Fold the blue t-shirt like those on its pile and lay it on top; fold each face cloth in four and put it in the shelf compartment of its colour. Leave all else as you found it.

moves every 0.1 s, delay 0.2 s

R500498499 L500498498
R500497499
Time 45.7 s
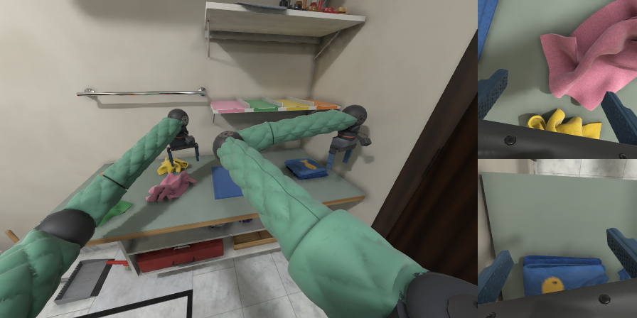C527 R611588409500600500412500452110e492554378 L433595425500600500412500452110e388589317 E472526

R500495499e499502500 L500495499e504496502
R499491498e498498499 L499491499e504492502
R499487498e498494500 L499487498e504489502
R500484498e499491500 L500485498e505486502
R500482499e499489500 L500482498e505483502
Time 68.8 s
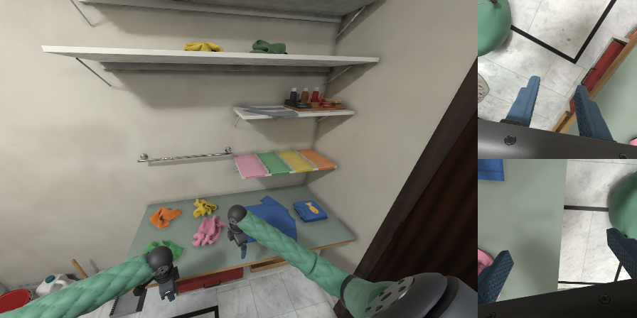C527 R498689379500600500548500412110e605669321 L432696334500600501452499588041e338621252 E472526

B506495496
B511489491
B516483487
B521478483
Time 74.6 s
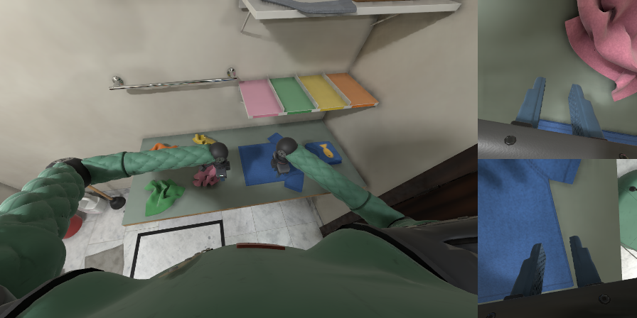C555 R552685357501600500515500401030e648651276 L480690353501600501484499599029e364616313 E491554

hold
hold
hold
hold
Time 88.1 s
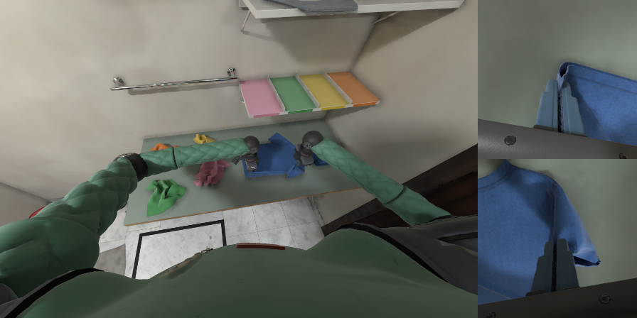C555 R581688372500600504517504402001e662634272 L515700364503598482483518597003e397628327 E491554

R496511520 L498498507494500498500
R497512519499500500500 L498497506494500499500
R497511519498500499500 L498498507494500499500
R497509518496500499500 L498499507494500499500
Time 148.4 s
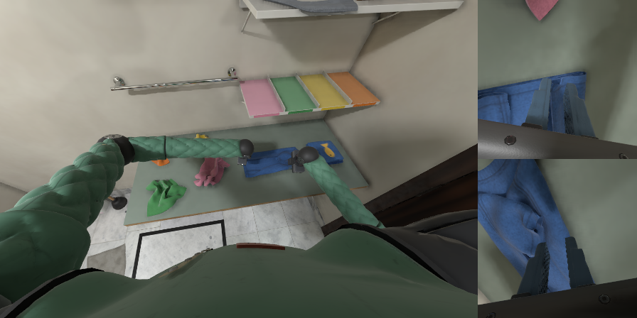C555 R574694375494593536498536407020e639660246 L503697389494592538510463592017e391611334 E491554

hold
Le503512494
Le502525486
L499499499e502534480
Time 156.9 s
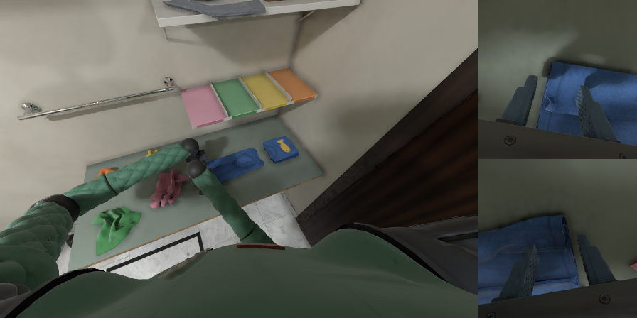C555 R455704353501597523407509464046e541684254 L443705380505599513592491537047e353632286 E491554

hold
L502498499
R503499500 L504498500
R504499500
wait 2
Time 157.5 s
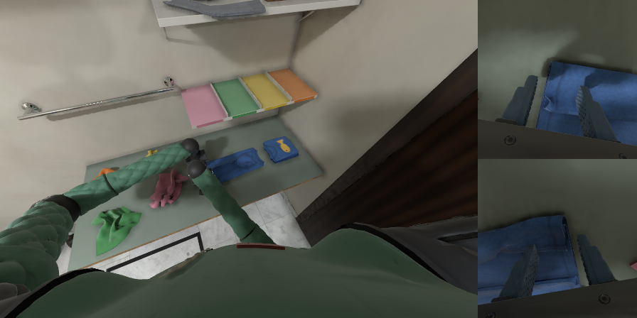C555 R456704353501597522407509464046e542684254 L444705381505599513592491537047e353632287 E491554

hold
R501501498 L501501499
R502504498 L502504499
R503508499 L503506499
R503509500500500501500 L503506500
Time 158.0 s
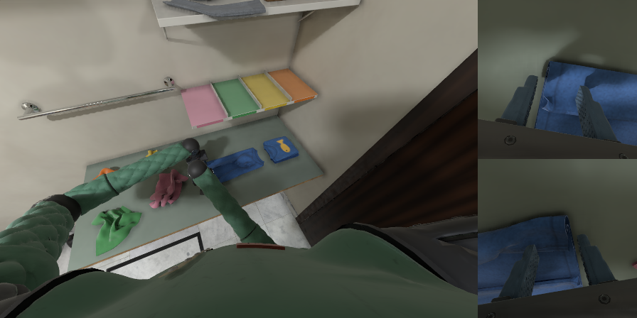C555 R456705353501597522407509464046e542684254 L444706381505599513592491537047e353632286 E491554

R502508500 L503506501
R502507500 L503506501
R502505500 L503505500
R502504499 L503503499501500501500
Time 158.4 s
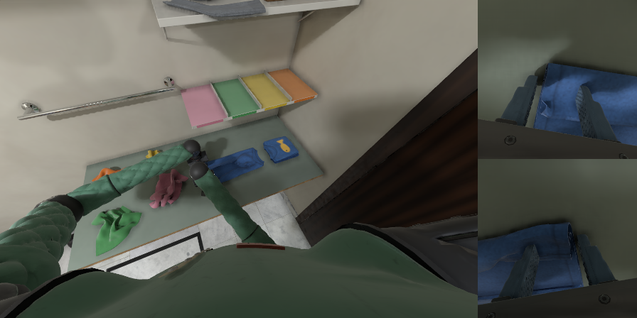C555 R457709353500597522407508464046e543684253 L445709381505599513592491537047e355633287 E491554

hold
hold
hold
R501502499500500500492 L502502499500500499492
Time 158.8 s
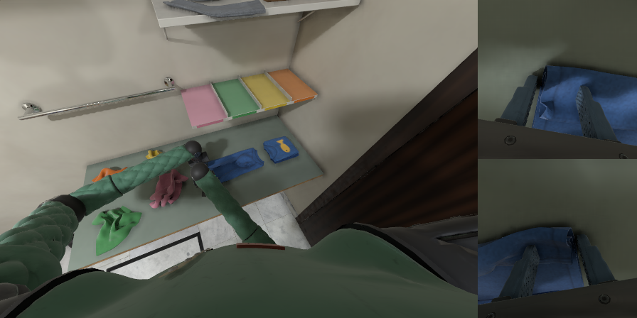C555 R457710354500597523407508464046e543684253 L445710382503599514592492537047e356634287 E491554

hold
R502502500500500499492 L502502500
hold
R502502500500500500492 L502502500500500499492
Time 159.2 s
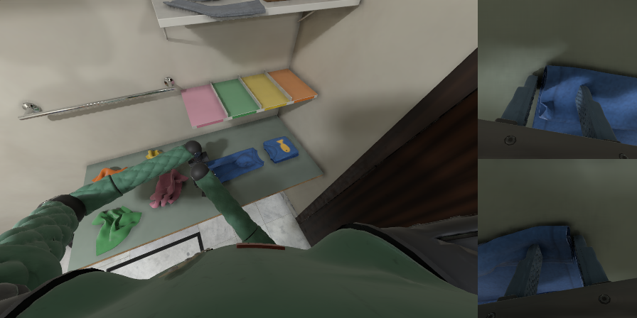C555 R457710354499597523407508464031e543684253 L445710382504599513592492537039e355634288 E491554

hold
R501502499500500500492 L501502499500500500492
hold
R500502499500500501493 L500502499500500500492
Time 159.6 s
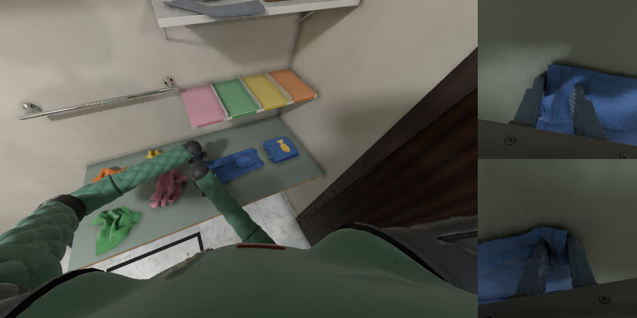C555 R457710354500597523407509464016e543684253 L445710382504599513592491537023e356634288 E491554

hold
R499502499499500501497 L499502498500500501493
hold
R500503499500500500497 L499502499500500501496
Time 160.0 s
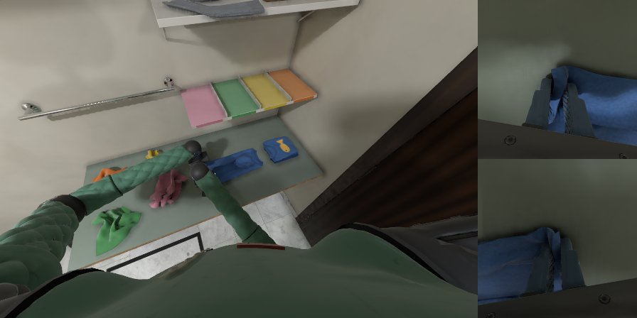C555 R457710354500597522407509464006e542684253 L445710382505599513592490537010e355634287 E491554

hold
hold
hold
R501496500501499503500 L501495499501500503497
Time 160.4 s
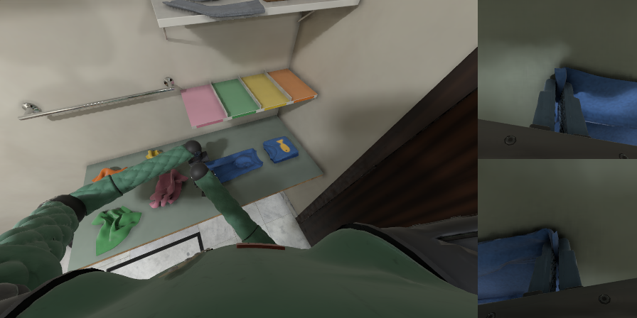C555 R457710354501597523407509464005e543684253 L446710382505599513592490537007e355634288 E491554

R502488501502499506500 L503487499503500506500
R505480502503499508500 L506479501504500508500
R508473503504499509500 L509473502505499509500
R511473504504499510500 L512472503504499511500
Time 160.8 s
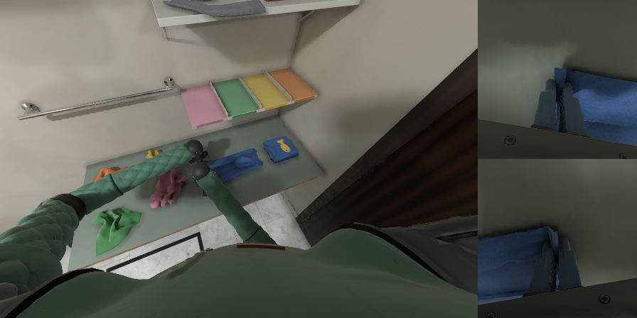C555 R458707354496597524407505463005e544684252 L446707382500599516593494537006e356633288 E491554

R514474505504499511500 L514474504504499512500
R517476506503499512500 L516475507503499512500
R519477507503499512500 L519477507503499512500
R521480508503499510500 L521479508503499511500
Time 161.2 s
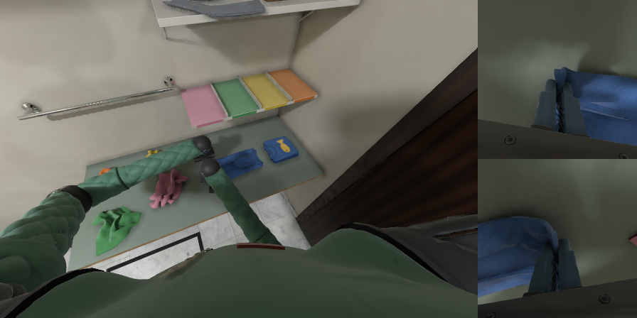C555 R462697356481594529408494462005e549685249 L451697384485597522592505538006e359631295 E491554

R522482508502499509500 L522483508502499510500
R523484508501498509500 L523485509501499510500
R525486509501498509500 L525486510501499509500
R525489509501499509500 L526488510502499509500
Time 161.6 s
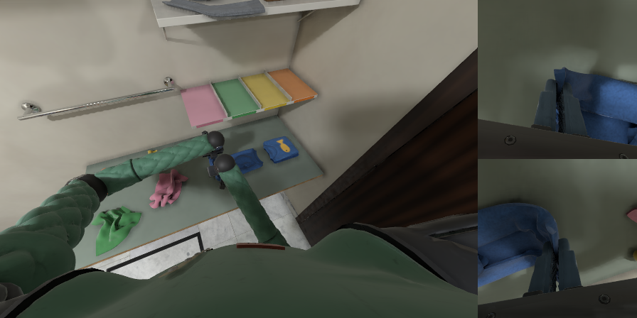C555 R470689360468589531410481460005e555686246 L459689387471593524590518540006e368630305 E491554

R525491509501499508500 L526490510501499508500
R525494509500499507500 L527491510500499507500
R526495511500499505500 L528493509499499505500
R527496511499499504500 L528496509499499504500
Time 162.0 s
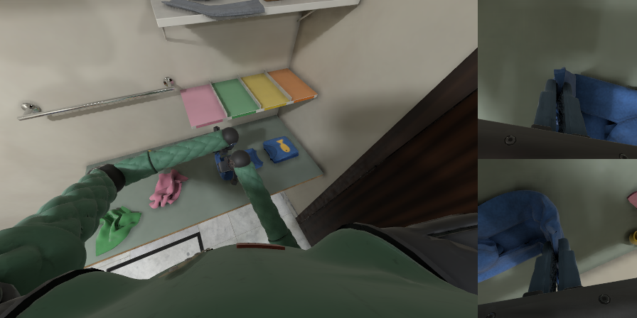C555 R481684364456584531414470458005e564686245 L470684392459588524586529541005e384630318 E491554

R526496511499499504500 L527497510499499504500
R526496510499499504500 L527497510499500504500
R526496509499499503500 L526497509499500503500
R527498509499499503500 L526498510500500502500
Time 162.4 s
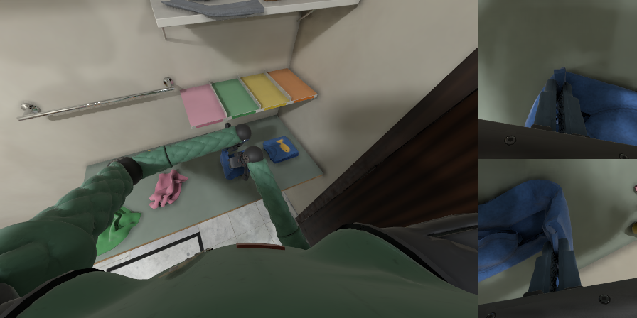C555 R492683369450582530417465457005e571685247 L482683397453586522584535542005e397629325 E491554

R527501509 L526500510500500502500
R527504509499500502500 L526503510500500502500
R528505510 L527505511499499502500
R527507510499499501500e512498508 L526506510
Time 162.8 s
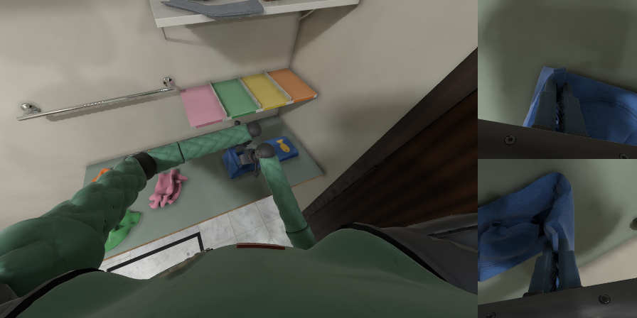C555 R503684373447580528418462457005e578684249 L492684401450584521583538542005e409629330 E491554

R526508510498499500500 L525507509498500500500
R524510510497499500500 L524509508497500499500
R523512510496499499500 L524511509496499499500
R522514509495499499500 L522513509496498499500
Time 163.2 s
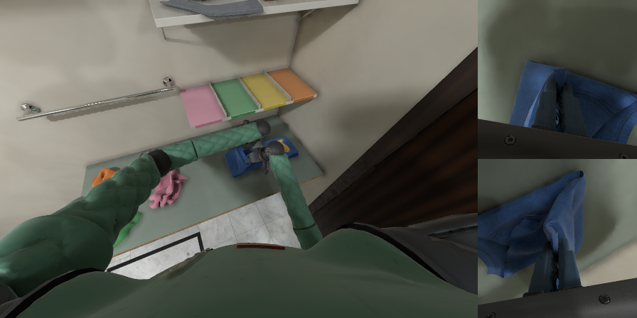C555 R514688378446581525419460457005e583683251 L503688406449584518582540541005e422629333 E491554

R521516508494499499500 L521514508495499499500
R520518508493498498500 L520516508493499498500
R519519509492498497500 L519517508491498497500
R517518508492498497500 L516517507491498497500
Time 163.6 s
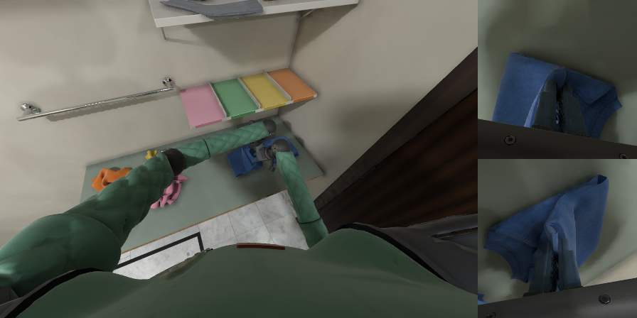C555 R523695382447583517419457459005e588682256 L512695410450586510581542540005e436629334 E491554

R514516505493498498500 L513516505493498497500
R509512503494498498500 L509513503495498497500
R507509502495499498500 L506509502496499498500
R503504500 L502504500498500499500
